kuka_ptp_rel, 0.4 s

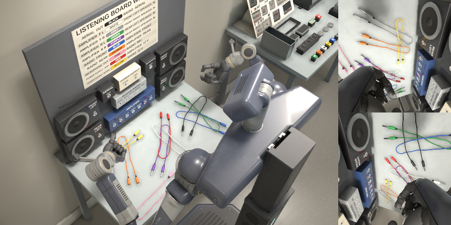R joints 81 50 -55 108 96 -92 138, 450 -248 331, 53 85 0, 0 0 -100, 13, tips 17 27 106, 18 66 108, 6 44 74, -10 40 66, -21 39 60. L joints 87 58 -65 108 102 -83 137, 451 248 330, 53 -85 0, 0 0 100, 12, tips 17 -28 106, 18 -66 108, 6 -44 74, -10 -40 66, -21 -39 59. Torso joints 571. Base. Camera -272 718 1571, 42 -45 -79, -71 -70 2

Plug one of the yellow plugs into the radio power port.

L: PTP_REL {A1 -3.89, A2 -1.83, A3 -3.10, A4 -1.11, A5 -5.91, A6 1.83, A7 -10.96}
L: GRIP(12.4)
